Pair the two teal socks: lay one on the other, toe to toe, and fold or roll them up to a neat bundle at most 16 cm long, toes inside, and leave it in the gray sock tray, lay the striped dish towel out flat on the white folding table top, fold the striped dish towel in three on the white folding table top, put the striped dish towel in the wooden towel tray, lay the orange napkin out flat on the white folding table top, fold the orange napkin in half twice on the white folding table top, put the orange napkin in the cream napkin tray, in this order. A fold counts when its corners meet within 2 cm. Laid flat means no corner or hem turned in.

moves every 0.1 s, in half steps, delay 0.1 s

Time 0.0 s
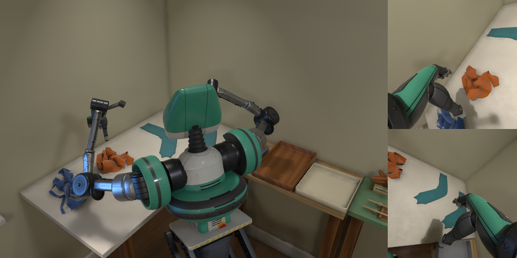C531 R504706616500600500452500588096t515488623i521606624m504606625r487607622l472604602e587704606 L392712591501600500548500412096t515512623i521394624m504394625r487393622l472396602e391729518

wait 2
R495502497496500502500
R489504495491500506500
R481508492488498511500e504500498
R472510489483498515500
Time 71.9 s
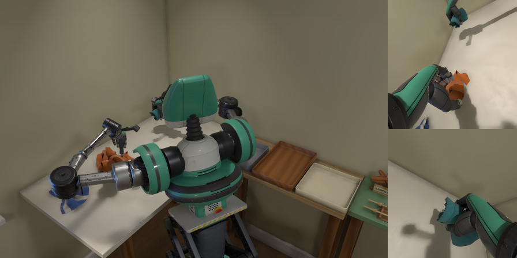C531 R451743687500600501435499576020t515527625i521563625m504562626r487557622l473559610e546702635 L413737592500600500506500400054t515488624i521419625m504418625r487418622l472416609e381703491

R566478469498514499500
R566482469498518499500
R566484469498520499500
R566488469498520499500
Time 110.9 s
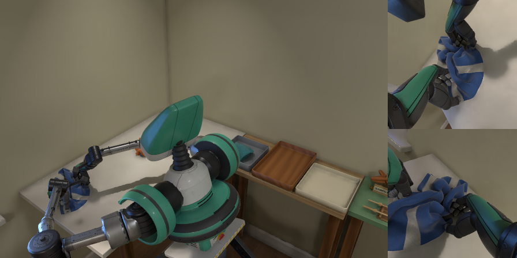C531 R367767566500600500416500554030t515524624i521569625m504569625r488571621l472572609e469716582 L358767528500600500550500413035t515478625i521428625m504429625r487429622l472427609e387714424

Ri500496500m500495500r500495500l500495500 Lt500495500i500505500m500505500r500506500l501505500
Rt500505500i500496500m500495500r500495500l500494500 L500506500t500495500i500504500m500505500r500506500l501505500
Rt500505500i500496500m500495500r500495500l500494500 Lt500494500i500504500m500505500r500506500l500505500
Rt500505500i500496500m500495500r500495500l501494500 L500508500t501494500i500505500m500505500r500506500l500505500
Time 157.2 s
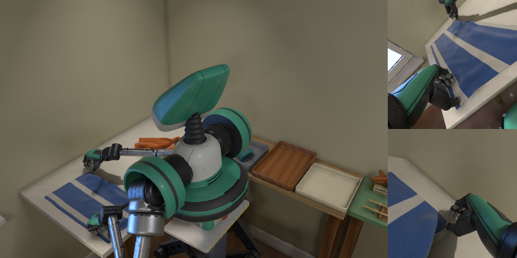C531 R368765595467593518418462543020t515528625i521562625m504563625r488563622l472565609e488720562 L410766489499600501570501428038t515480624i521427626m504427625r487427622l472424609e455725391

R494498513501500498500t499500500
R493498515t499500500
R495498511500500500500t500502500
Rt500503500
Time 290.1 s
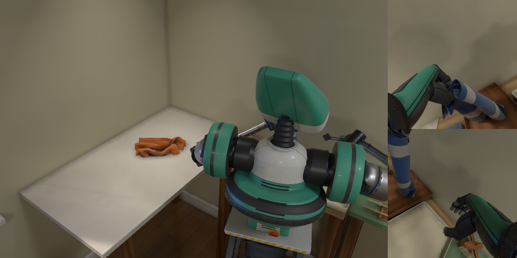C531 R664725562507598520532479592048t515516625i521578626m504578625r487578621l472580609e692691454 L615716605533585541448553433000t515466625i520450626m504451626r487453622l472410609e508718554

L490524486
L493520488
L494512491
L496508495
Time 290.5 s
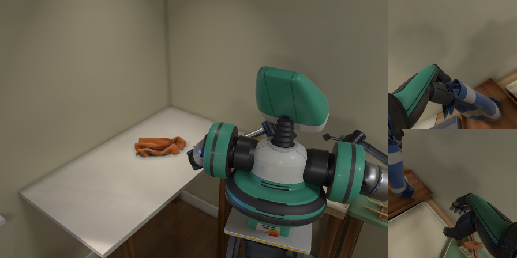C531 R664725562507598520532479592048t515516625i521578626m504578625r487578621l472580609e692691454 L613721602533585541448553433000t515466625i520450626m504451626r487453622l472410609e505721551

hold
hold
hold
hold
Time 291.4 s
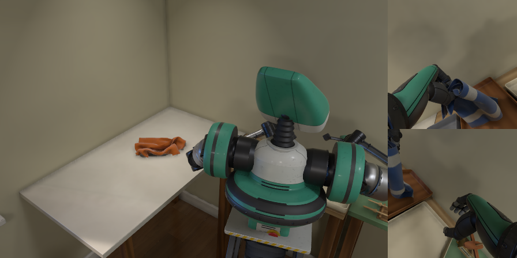C531 R664725562507598520532479592048t515516625i521578626m504578625r487578621l472580609e692691454 L613722602533585541448553433000t515466625i520450626m504451626r487453622l472410609e504721551

L480506473e472504489
L476510468504500498500
L475514465
L476516463501500498500
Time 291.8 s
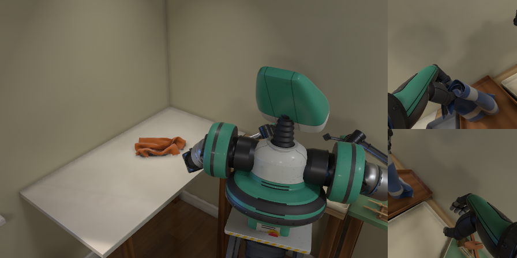C531 R664725562507598520532479592048t515516625i521578626m504578625r487578621l472580609e692691454 L609723596534584543449555434000t515466625i520450626m504451626r487453622l472410609e499722548

L477518466502500497500
L477520469504500498500
L477524469504500498500
L477526469505500496500
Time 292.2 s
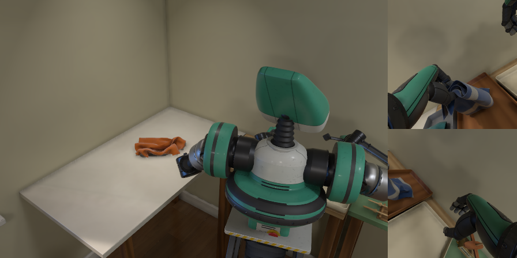C531 R664725562507598520532479592048t515516625i521578626m504578625r487578621l472580609e692691454 L603728588536582545450557435000t515466625i520450626m504451626r487453622l472410609e491725541

L478530471505500496500
L484534477505500496500e472504473
L491538485505500496500
L495540492504500498500
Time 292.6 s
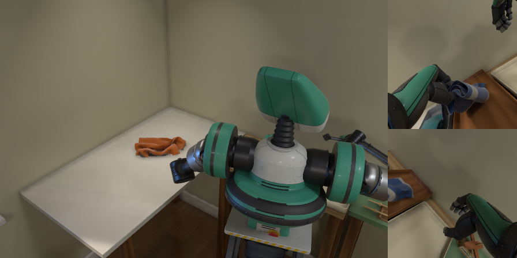C531 R664725562507598520532479592048t515516625i521578626m504578625r487578621l472580609e692691454 L600734583538579547452561437000t515466625i520450626m504451626r487453622l472410609e486726535

L497544493504500498500
L496546495504500498500
L494544494
L495542492499500502500
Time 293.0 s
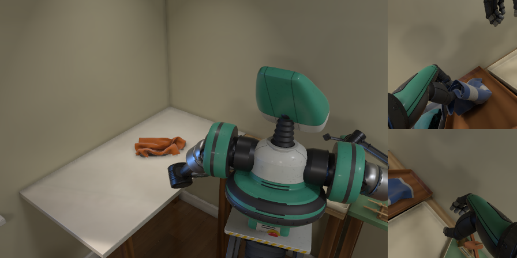C531 R664725562507598520532479592048t515516625i521578626m504578625r487578621l472580609e692691454 L599743582540577550453564439000t515466625i520450626m504451626r487453622l472410609e484729530

L495538492
L495534492496500502500e497502493
L497526493
L496520495
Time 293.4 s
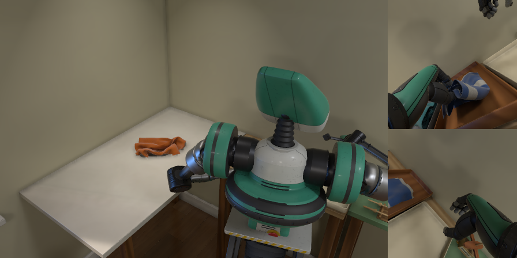C531 R664725562507598520532479592048t515516625i521578626m504578625r487578621l472580609e692691454 L598751580539578549452562438000t515466625i520450626m504451626r487453622l472410609e483730527

L498510496
hold
hold
hold
L495500492497500501500
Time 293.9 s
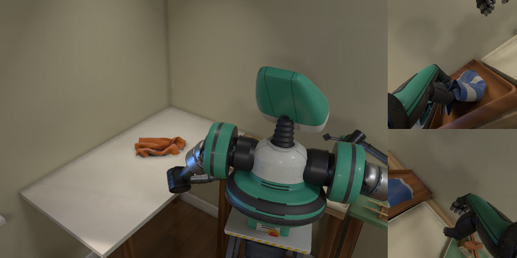C531 R664725562507598520532479592048t515516625i521578626m504578625r487578621l472580609e692691454 L597754579539578549452562438000t515466625i520450626m504451626r487453622l472410609e483730526

L489500483
L482498476498500503500
L476498470498500503500
L477500466496500502500
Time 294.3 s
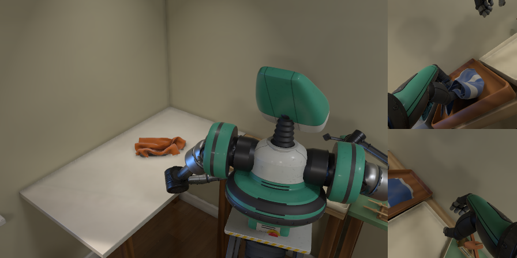C531 R664725562507598520532479592048t515516625i521578626m504578625r487578621l472580609e692691454 L594754575537580547451560437000t515466625i520450626m504451626r487453622l472410609e480729524

L477500466496500502500e477488492
L478500467495500504500
L477504469494500506500
L478504471494500506500
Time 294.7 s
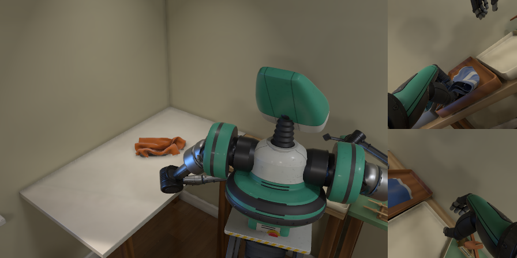C531 R664725562507598520532479592048t515516625i521578626m504578625r487578621l472580609e692691454 L589754568536582544450557435000t515466625i520450626m504451626r487453622l472410609e475727522

L481506474495500504500
L487506480495500504500
L490504486
L495502492
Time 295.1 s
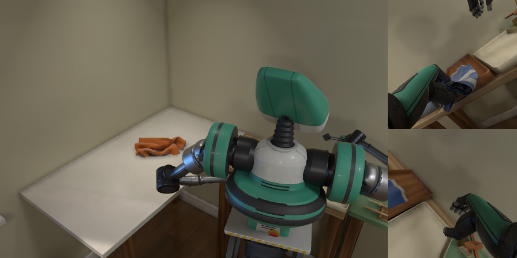C531 R664725562507598520532479592048t515516625i521578626m504578625r487578621l472580609e692691454 L586755563533585542448553433000t515466625i520450626m504451626r487453622l472410609e472725520

hold
L500500500
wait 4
L497500501
hold
hold
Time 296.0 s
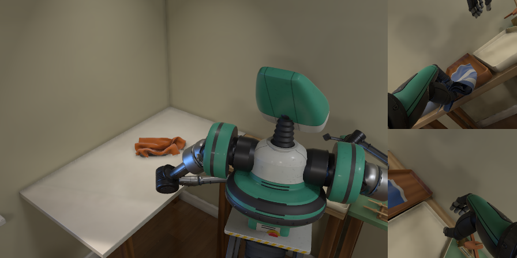C531 R664725562507598520532479592048t515516625i521578626m504578625r487578621l472580609e692691454 L585756562533585541448553433000t515466625i520450626m504451626r487453622l472410609e471725520

hold
hold
R486506510499496502500t500506500i500494500m500495500r500495500l500496500
R471512522497492501500
R458518535496488500500i500494500m500495500r500495500l500496500
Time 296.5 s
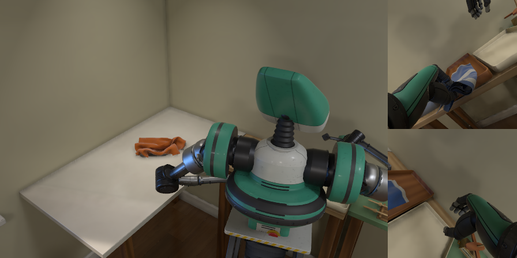C531 R662726564506598520530479593042t515518625i521575626m504576625r487576621l472578609e692693455 L585756562533585541448553433000t515466625i520450626m504451626r487453622l472410609e471724520

R448522543494486501500t500501500i500499500m500499500r500496500l500496500
R441526543494484501500t500504499i500497499m500499500
R441528540494484501500t500502500i500498500m500498500l500499500
R442530538494484501500t500503500i500498500m500499500l500499500
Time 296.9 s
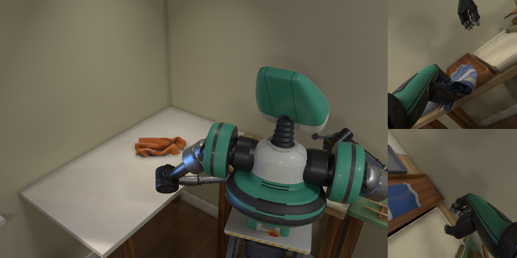C531 R651731572504599516520484597034t515522624i521571625m504573625r487571621l472573609e688704467 L585756562533585541448553433000t515466625i520450626m504451626r487453622l472410609e471724520

R442532538494484501500t500506499i500496500m500498500
R437532538494484501500t500501500i500499500m500499500
R436532537494482501500t500499500i500501500
R437532535493482500500
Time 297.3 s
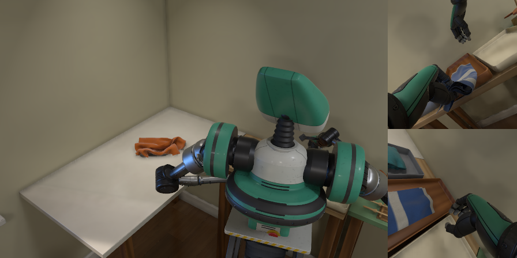C531 R637738580501599511508489599028t515526624i521568625m504571625r487571621l472573609e681712479 L585756562533585541448553433000t515466625i520450626m504451626r487453622l472410609e471724520

R438534534493482500500e468512549
R440536530494482501500
R443538530494484501500
R448544528494484501500
